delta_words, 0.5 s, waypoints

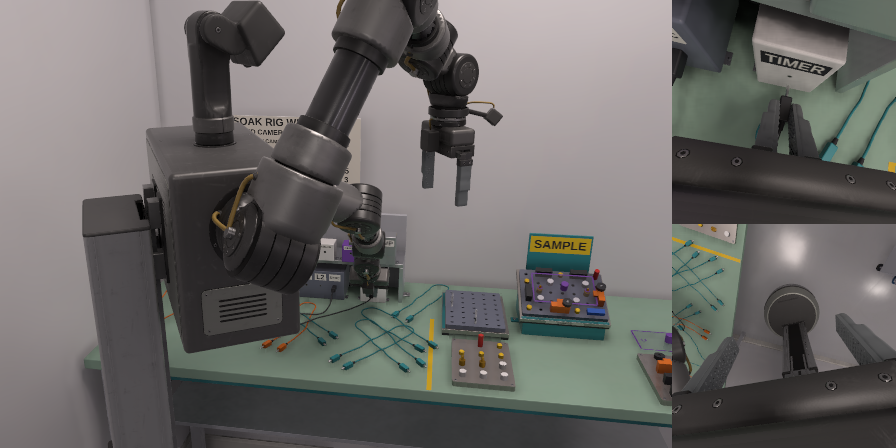R 197 324 1107, 0 100 0, 35 0 -94, 110. L 106 827 1724, 10 79 61, 99 0 -17, 12. Base. Camera 883, 0 33 94, 100 0 0

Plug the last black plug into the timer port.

R near 1 L right 0 tipaway 0 close 12 B500500500
